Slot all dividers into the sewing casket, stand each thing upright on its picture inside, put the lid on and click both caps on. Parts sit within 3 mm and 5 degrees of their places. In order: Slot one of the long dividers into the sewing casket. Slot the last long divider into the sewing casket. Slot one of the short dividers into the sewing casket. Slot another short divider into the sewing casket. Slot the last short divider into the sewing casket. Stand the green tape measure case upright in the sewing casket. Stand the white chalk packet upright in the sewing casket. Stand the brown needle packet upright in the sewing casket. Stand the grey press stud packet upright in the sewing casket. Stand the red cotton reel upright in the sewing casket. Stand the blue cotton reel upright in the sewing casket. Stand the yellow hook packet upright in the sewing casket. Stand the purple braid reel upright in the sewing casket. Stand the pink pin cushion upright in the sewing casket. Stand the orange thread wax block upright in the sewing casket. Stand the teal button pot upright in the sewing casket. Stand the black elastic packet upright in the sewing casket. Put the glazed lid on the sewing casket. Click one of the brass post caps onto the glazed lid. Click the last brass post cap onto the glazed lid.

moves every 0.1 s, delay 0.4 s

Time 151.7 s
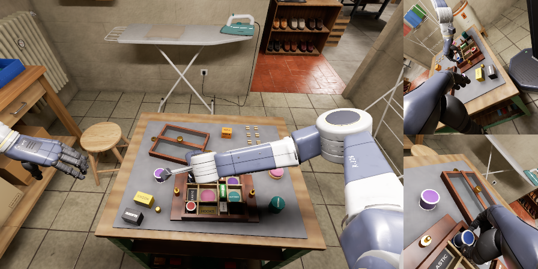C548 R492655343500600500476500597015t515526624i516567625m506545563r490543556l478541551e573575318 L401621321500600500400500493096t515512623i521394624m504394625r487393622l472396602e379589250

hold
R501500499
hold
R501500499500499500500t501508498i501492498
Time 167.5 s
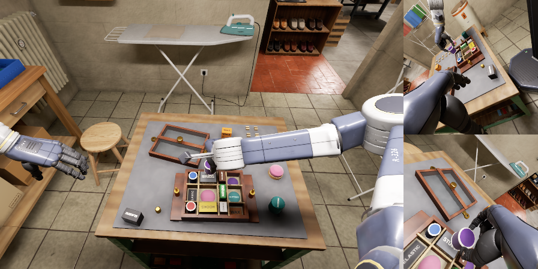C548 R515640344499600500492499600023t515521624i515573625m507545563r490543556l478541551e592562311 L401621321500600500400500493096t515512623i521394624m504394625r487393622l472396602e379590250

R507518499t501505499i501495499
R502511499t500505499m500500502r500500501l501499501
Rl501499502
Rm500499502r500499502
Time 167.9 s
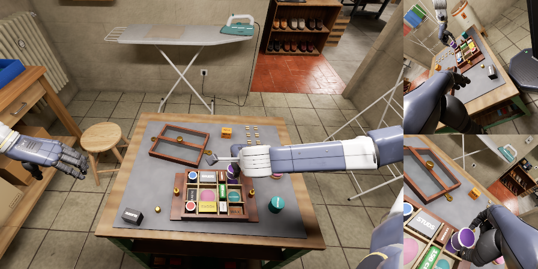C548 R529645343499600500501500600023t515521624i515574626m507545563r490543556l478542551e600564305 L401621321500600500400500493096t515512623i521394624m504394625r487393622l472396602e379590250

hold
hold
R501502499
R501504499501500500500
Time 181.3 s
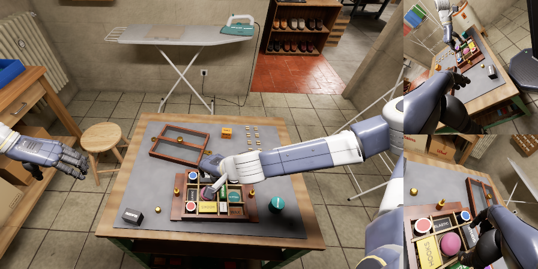C548 R507646334500600500436500577034t515512624i515579625m507544568r490542559l479540553e594560310 L401622321500600500400500493096t515512623i521394624m504394625r487393622l472396602e379590250

R519499557500520500500t501508499i501492499m500500498r500501498l501500498e485505509
R519499558501520500500t500501500i500501500m499500500r500500501l501500500e482506510
R519499558501520500500t500498500r500500501e479509511
R519500556501520500500l500500501e475511512
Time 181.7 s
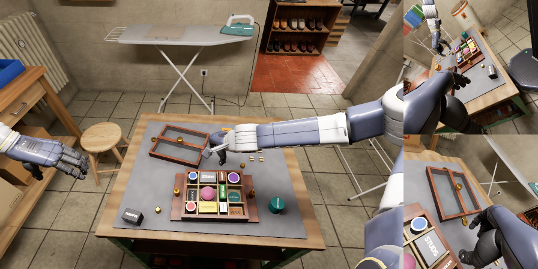C548 R514645359500600499461500592029t515516624i515576625m507544574r490540566l478539560e591555312 L401622321500600500400500493096t515512623i521394624m504394625r487393622l472396602e379590250

R518501553501519499500
R515508543501515499500
R511514532501511500500
R507519517501506500500
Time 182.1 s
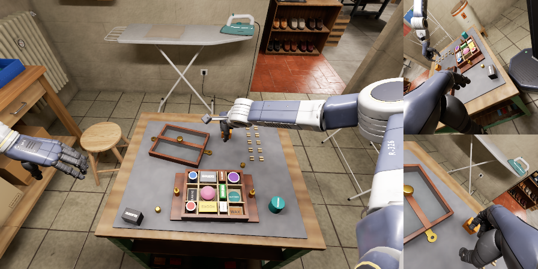C548 R523644386499600499492501600027t515518624i515576625m506544574r490540566l479539559e584557316 L401621321500600500400500493096t515512623i521394624m504394625r487393622l472396602e379590250

R503519506
R502511500
R501503499
hold
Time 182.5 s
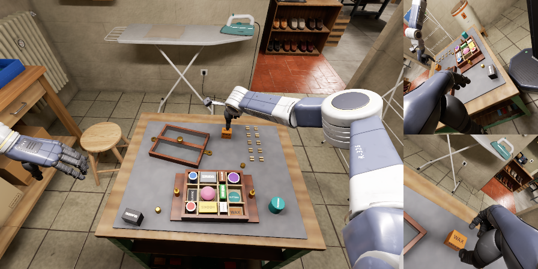C548 R528649403499600499513501599028t515517624i515577625m506544574r490540566l479539560e572565320 L401622321500600500400500493096t515512623i521394624m504394625r487393622l472396602e380590249

R501500498
hold
R501501499
R501508498e493503502
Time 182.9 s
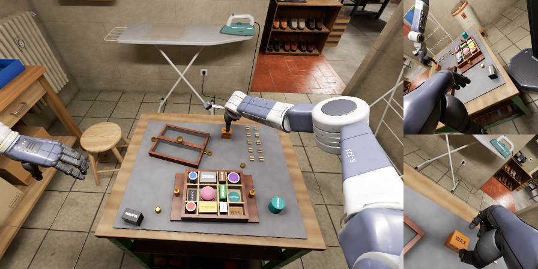C548 R528653404500600500513500599028t515517624i515577625m506544574r490540566l479539560e569570320 L401622321500600500400500493096t515512623i521394624m504394625r487393622l472396602e379590250

R501515498
R501516499500500500500
R500514498
R500508498
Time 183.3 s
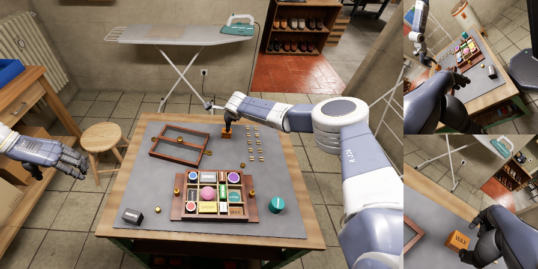C548 R528654404500600500513500599028t515517624i515577625m506544574r490540566l479539560e569570320 L401622321500600500400500493096t515512623i521394624m504394625r487393622l472396602e379590250

hold
hold
Rt500504500i500497500
Rt500512500i500489500
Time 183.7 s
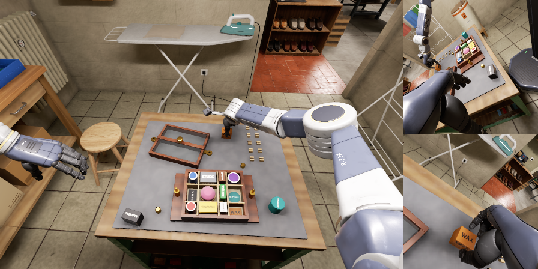C548 R528661404500600500513500599028t515517624i515577625m506544574r490540566l479539560e567573320 L401622321500600500400500493096t515512623i521394624m504394625r487393622l472396602e379590250

Ri500489500
Rt500501500i500499500
Rt500504499i500495499m501500499r500500499l500500499
Rt501510497i501490497m501500497r500500497l501500497
Rt501512497i501488497
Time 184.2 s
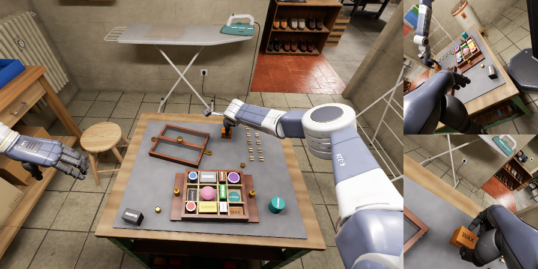C548 R528661404500600500513500599019t515524624i515571625m506544574r490540566l479539560e566574320 L401621321500600500400500493096t515512623i521394624m504394625r487393622l472396602e379590250

Rt501512497i502488497m500500497r500500497
Rm500500497r500500497l501500497
Rm500500497
Rm500500497r500500497
Rm500500497r500501497l500500498
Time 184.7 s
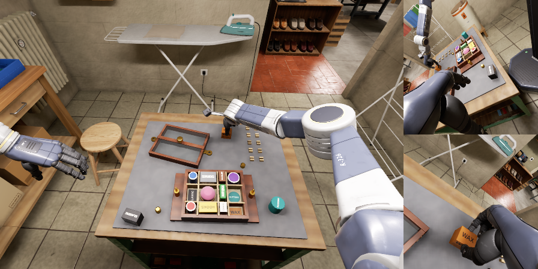C548 R528661404500600500513500599016t515526624i515569625m507544571r490540563l479539557e566574320 L401622321500600500400500493096t515512623i521394624m504394625r487393622l472396602e379590250

hold
R502499498m500500497r500501497l500501498
R502498498
hold
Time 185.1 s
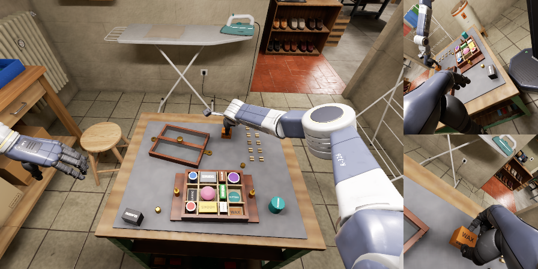C548 R528661404500600500513500599016t515526624i516569625m507544567r490540560l479539554e566574320 L401622321500600500400500493096t515512623i521394624m504394625r487393622l472396602e379590250

Rm500501498r500501499l500501499
hold
hold
R501490499r499501499l500501499
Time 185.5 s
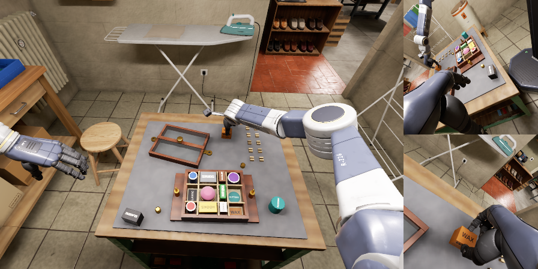C548 R529661404500600500513500599016t515526624i516569625m507544564r490541557l479540552e567574320 L401622321500600500400500493096t515512623i521394624m504394625r487393622l472396602e379590250

R501479498
R501469498500499500500
R501464496500496500500e512479500
R501466491500488500500e521477495
R500473484500479500500e527482492
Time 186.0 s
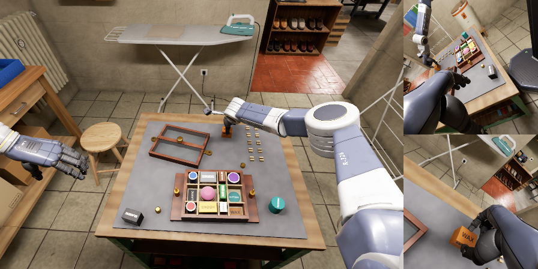C548 R529657404500600500513500599016t515526624i516569625m507545562r490542556l478542551e569571320 L401622321500600500400500493096t515512623i521394624m504394625r487393622l472396602e379590249

R501482479500475500500
R501490476499473500500
R501496474499473500500
R501499474499473501500
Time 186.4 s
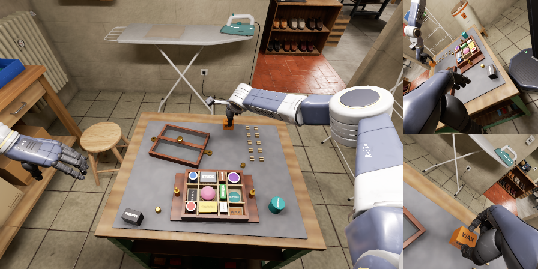C548 R529644401500600500499500600016t515526624i516569625m507545562r490542556l478542551e575563319 L401621321500600500400500493096t515512623i521394624m504394625r487393622l472396602e380590250

R500500474499474501500e522513485
R500500473500474500500e517515488
R500499473500473500500e515518488
R500499473500473501500e513521487
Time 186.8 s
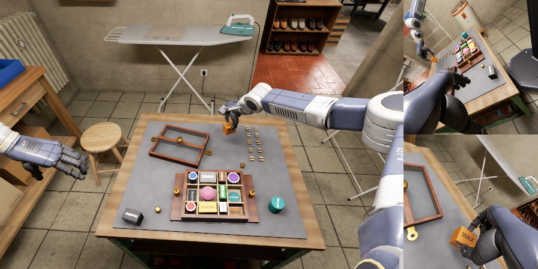C548 R529640391501600500460501591016t515526624i516569625m507545562r490542556l478542551e588562313 L401622321500600500400500493096t515512623i521394624m504394625r487393622l472396602e379590250

R501499474500473501500e509520489
R501500474499473500500e505517492
R500500474499473500500e502514495
R500500474500473500500e500511497
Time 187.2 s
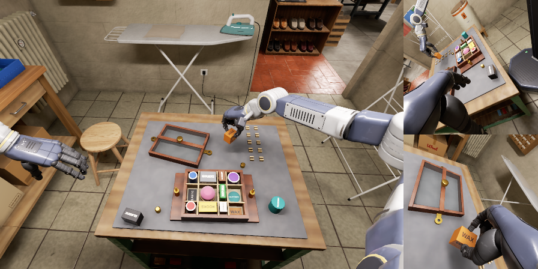C548 R529640380501600500427500568016t515526624i516569625m507545562r490542556l478542551e597567307 L401621321500600500400500493096t515512623i521394624m504394625r487393622l472396602e379589250

R501500474500473500500e499509498
R501500473499473500500e497506501
R501500473499474499500e496503503
R500499474500474500500e495502504
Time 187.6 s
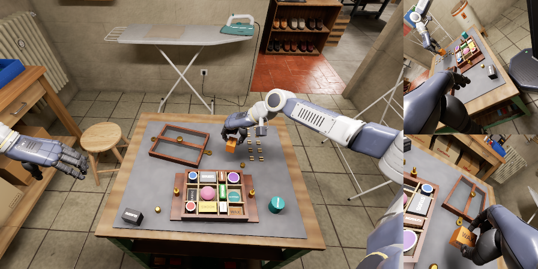C548 R528640367500600500404500527016t515526624i516569625m507545562r490542556l478542551e601576302 L401621321500600500400500493096t515512623i521394624m504394625r487393622l472396602e379590250

R500499474500473500500
R500500474499473500500
R500500474499474500500
R501500474500474499500e493497507
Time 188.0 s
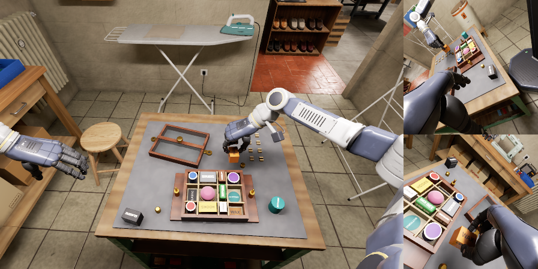C548 R529640357500600500400500492016t515526624i516569625m507545562r490542556l478542551e601577302 L401621321500600500400500493096t515512623i521394624m504394625r487393622l472396602e379590250

R501499474500473499500e493494508
R500499474499474500500e492496508
R500499474499474500500
R501500474500474500500
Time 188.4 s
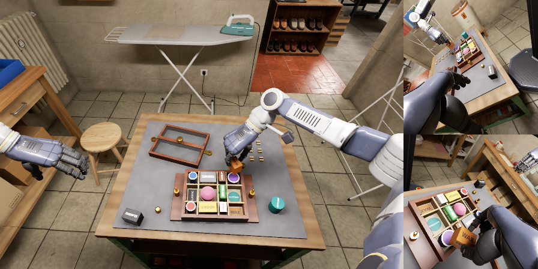C548 R529640346500600500412500453016t515526624i516569625m507545562r490542556l478542551e599578303 L401622321500600500400500493096t515512623i521394624m504394625r487393622l472396602e379590250

R501500474500474500500
R501500474499473500500e491495508
R500500474499473500500
R500501473500475499500
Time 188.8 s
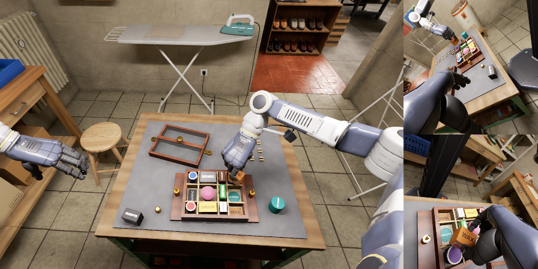C548 R529640335500600500439500421016t515526624i516569625m507545562r490542556l478542551e596576306 L401621321500600500400500493096t515512623i521394624m504394625r487393622l472396602e379590250

R500508473500477500500
R501515475500481500500e493505503
R501519483500489500500e494506502
R501518493e496509500
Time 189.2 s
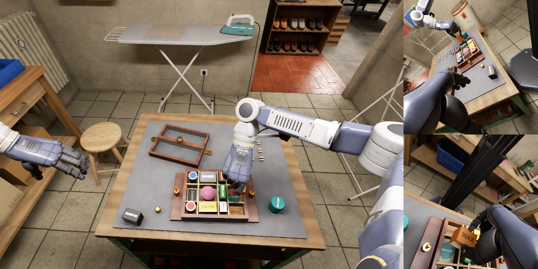C548 R529640323500600500476500403016t515526624i516569625m507545562r490542556l478542551e593575308 L401621321500600500400500493096t515512623i521394624m504394625r487393622l472396602e379590250

R501511498e497506500
R501503499
hold
hold
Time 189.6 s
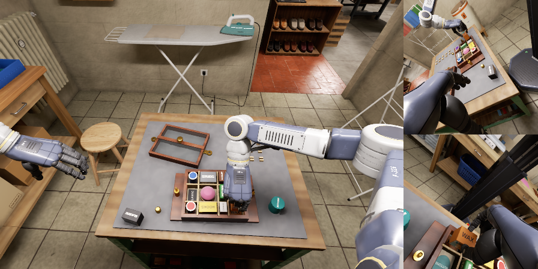C548 R529647315500600500499500400016t515526624i516569625m507545562r490542556l478542551e591577310 L401622321500600500400500493096t515512623i521394624m504394625r487393622l472396602e379590250

R501500499
R501502500500501500500t502512498r500501500
R501504500500502500500
R501505499500502500500
R501505499
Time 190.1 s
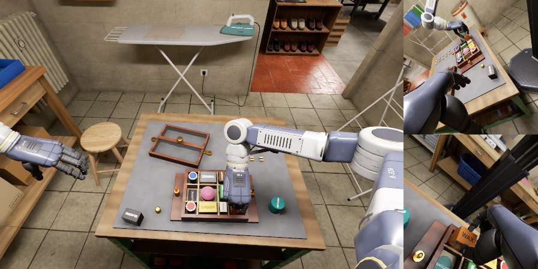C548 R529649314500600500499500400016t515526624i516569625m507545562r490542556l478542551e591579309 L401622321500600500400500493096t515512623i521394624m504394625r487393622l472396602e379590250

R501505499
R500505498
R500505499
R501505499
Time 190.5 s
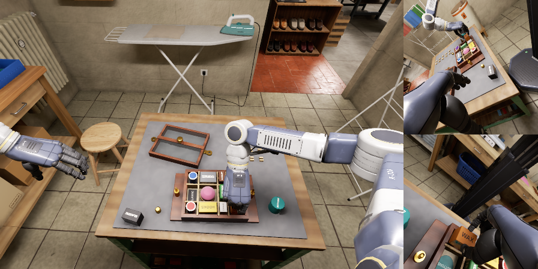C548 R529651315500600500496500400016t516526624i516569625m507545562r490543556l478542551e591580309 L401622321500600500400500493096t515512623i521394624m504394625r487393622l472396602e379590250

R501505499
R501504499
R501504499
R501505499
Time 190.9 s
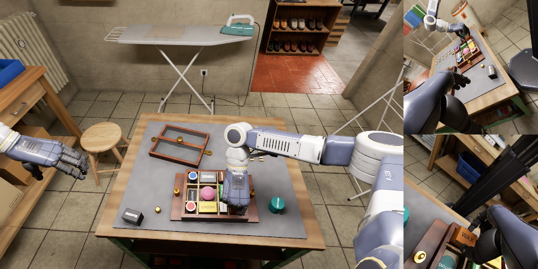C548 R529653315500600500496500400016t516526624i516569625m507545562r490543556l478542551e590582309 L401622321500600500400500493096t515512623i521394624m504394625r487393622l472396602e379590250

R501505499
R501505499
R500505499
R500503499
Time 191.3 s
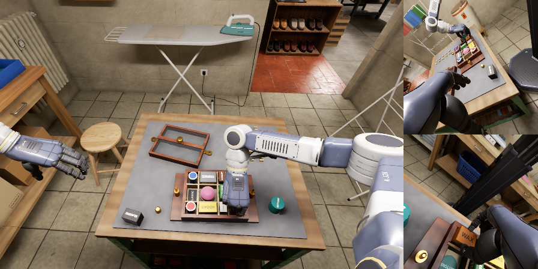C548 R529656315500600500496500400016t516526624i516569625m507545562r490543556l478542551e590583308 L401622321500600500400500493096t515512623i521394624m504394625r487393622l472396602e379590250

R501501499
hold
hold
Rt500508498i500492498
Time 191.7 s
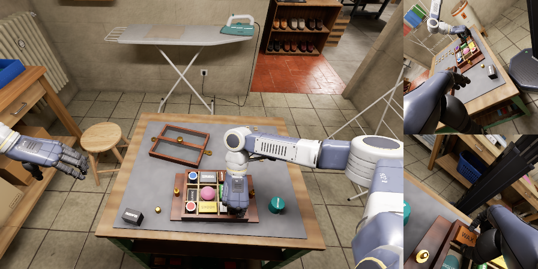C548 R529658315500600500496500400016t516526624i516569625m507545562r490543556l478542551e589584308 L401622321500600500400500493096t515512623i521394624m504394625r487393622l472396602e379590250

R501500499t500502500i500498500
Rt500499500i500501500
Rt500498500i500502500
Rt500497500i500503500
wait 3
Ri501502500
R501501499
hold
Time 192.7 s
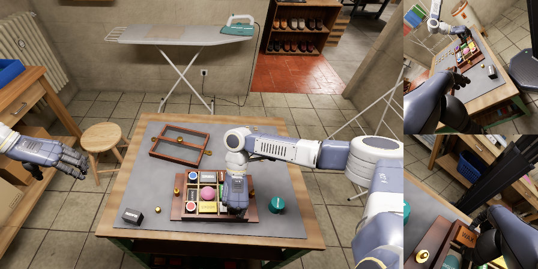C548 R529658315500600500496500400021t516522625i516572625m507545562r490543556l478542551e589584308 L401622321500600500400500493096t515512623i521394624m504394625r487393622l472396602e379590250

hold
R501491499500500500500e500493503
R503481500500501500500e505488502
R511474501500505500500t500498500i499499500m500499505r500500503l500499501e513487496
R521473501500509500500t500494500i499504501m500499506r500498506l501498505e523487488
R536481503500515500500t500489500i499509501m500500506r500499504l500498504e533490477
R548492505500519500500t499491500i499509500m500500506r500498505l501499506e538495467
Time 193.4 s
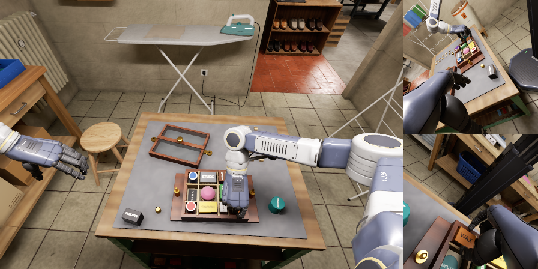C548 R529656315500600500496500400022t516522625i517573625m507545562r490543556l478542551e590583308 L401622321500600500400500493096t515512623i521394624m504394625r487393622l472396602e379590250

R552498506500520501500m500500505r500499504e535496464
R550501506500519500500m500499504r500498503l501500504e529496466
R542506505500517500500r500500502l500500502e520499473
R531511503500513500500m500500501r500500502
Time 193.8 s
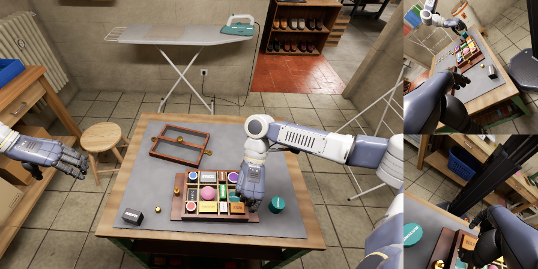C548 R541646316501600500478500402032t516515625i515579626m507544569r490542561l478540555e600577303 L401622321500600500400500493096t515512623i521394624m504394625r487393622l472396602e380590250

R518515501500507499500
R507516500
R502510499500500500500
hold
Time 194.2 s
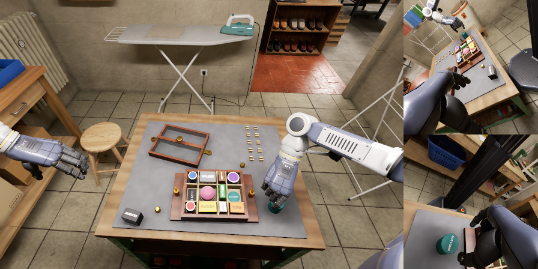C548 R561648319499600500452500412037t515511625i515583625m507543573r490540565l479539559e613576288 L401621321500600500400500493096t515512623i521394624m504394625r487393622l472396602e379590250

hold
hold
hold
hold
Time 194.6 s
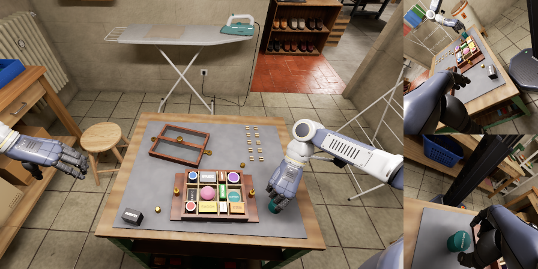C548 R564653319500600500449500414037t515511625i515583625m507544574r490540566l478539559e614579284 L401621321500600500400500493096t515512623i521394624m504394625r487393622l472396602e379589250

R499499500
hold
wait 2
R501507499
R501515498
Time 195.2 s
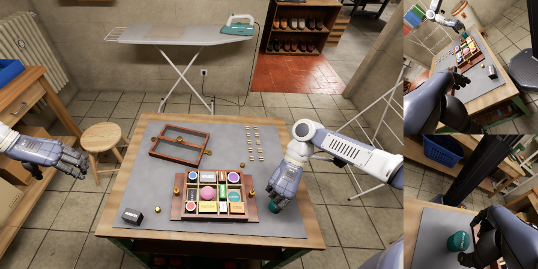C548 R564653320500600500449500414037t515511625i515583625m507544574r490540566l478539559e614579285 L401621321500600500400500493096t515512623i521394624m504394625r487393622l472396602e379590250

R501516498
R501512499e497503503
R500506499
hold
R500500499
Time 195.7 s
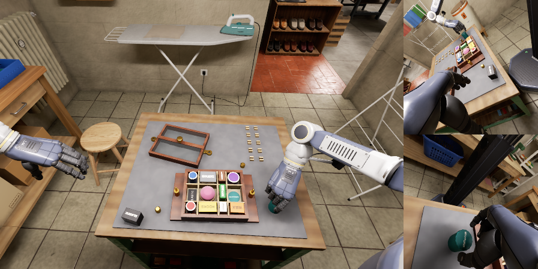C548 R564656319500600500449500414037t515511625i515583625m507544574r490540566l478539559e614581285 L401621321500600500400500493096t515512623i521394624m504394625r487393622l472396602e379590250

Rt500504500i500496500
Rt500511500i500488500
Rt500511500i500488500
Rt500502500i500497500
Rt501505499i501495499m500500499r500500498l501500499
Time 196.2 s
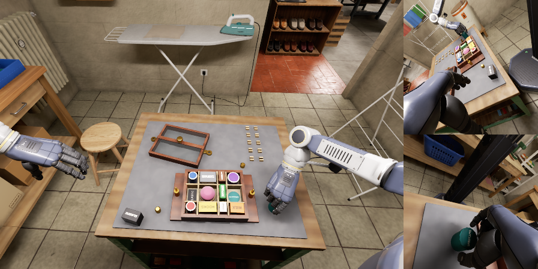C548 R564660319500600500449500414037t515511625i515583625m507544574r490540566l478539559e613582285 L401621321500600500400500493096t515512623i521394624m504394625r487393622l472396602e379590250

Rt501511498i502490498m500500497r500500497l501500497
Rt501512498i502489498
Rt500513498i501487498m500500497r500500497
Rm500500497r500500497l500500498
Rt501513498m500500497l500500498
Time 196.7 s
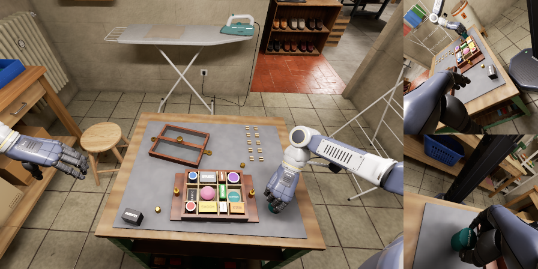C548 R564660320500600500449500414026t515518625i515575625m507544574r490540566l479539559e613582285 L401621321500600500400500493096t515512623i521394624m504394625r487393622l472396602e379590250

Rm500500497r500500497l500501498
R500498499
R500491499m500500497r500501497l500501498
R501483499
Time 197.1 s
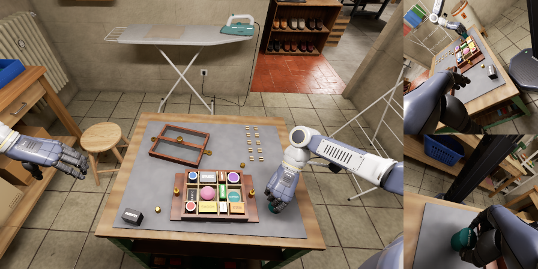C548 R564660319500600500449500414024t515519624i515573625m507544570r490540562l479540556e613582285 L401621321500600500400500493096t515512623i521394624m504394625r487393622l472396602e379590250

R500474499m500500497r500501498l500501498
R498467499e505483500
R488464501e501483506
R475465505m500501499r500501499l500500499e494486515
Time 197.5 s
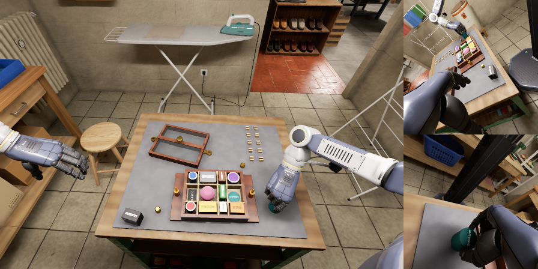C548 R564658319500600500449500414024t515519624i515573625m507544566r490540559l478541554e613581285 L401621321500600500400500493096t515512623i521394624m504394625r487393622l472396602e379590250

R460478509e485494525
R450492511e476501533
R448499512500500500500r499501499e472505533
R453502511501500500500e471507529
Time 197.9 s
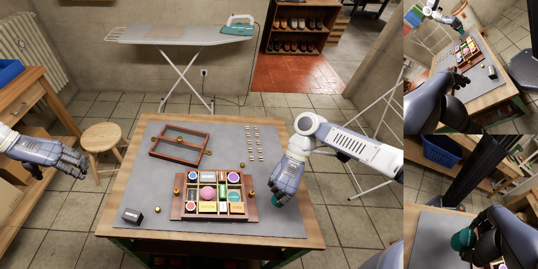C548 R562645320500600500448500414024t515519625i515573625m507544563r490541557l478542552e615575285 L401621321500600500400500493096t515512623i521394624m504394625r487393622l472396602e379590250

R463510507e475507522
R475517504e480509515
R487519502
R496517501
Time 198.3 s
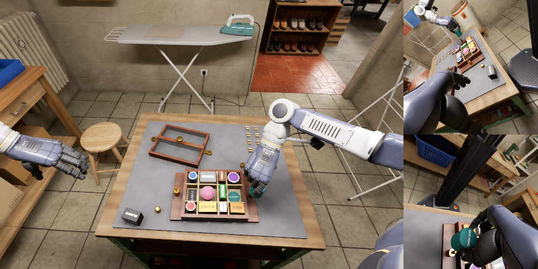C548 R542639325500600500449500414025t515519625i515573625m507545563r490542556l478541551e606574298 L401621321500600500400500493096t515512623i521394624m504394625r487393622l472396602e379590250

R500510499
R501503499
hold
hold
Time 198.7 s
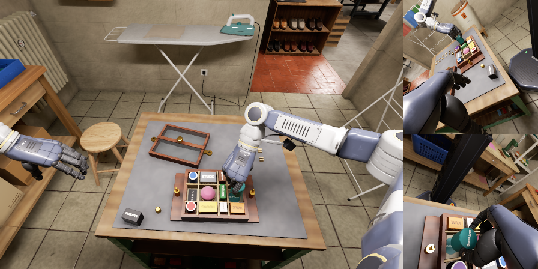C548 R529645327501600500449500414025t515519625i515573625m507545563r490543556l478542551e597578305 L401621321500600500400500493096t515512623i521394624m504394625r487393622l472396602e379590250

R501500499
R501503500
R501505500
R500505500
R500505499
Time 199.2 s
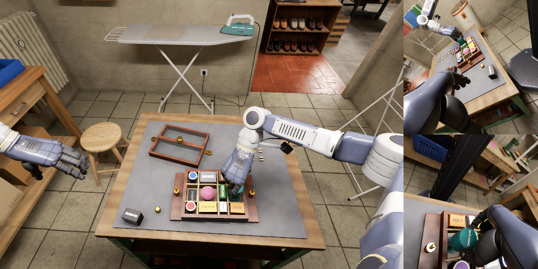C548 R529648327500600500449500414025t515519625i515573625m507545563r490543556l478542551e596580305 L401621321500600500400500493096t515512623i521394624m504394625r487393622l472396602e379590250

R501505499
R501505499
R501505499
R501505499
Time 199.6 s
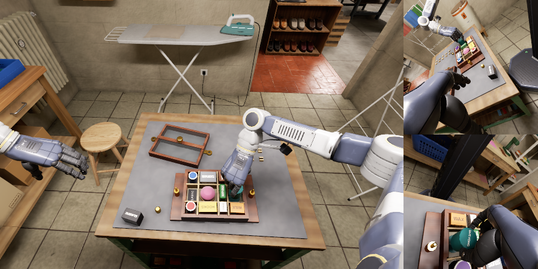C548 R529650328500600500449500414025t515519625i515573625m507545563r490543556l478542551e595581305 L401621321500600500400500493096t515512623i521394624m504394625r487393622l472396602e379590250

R501505498
R500505498
R501504499
R501504499
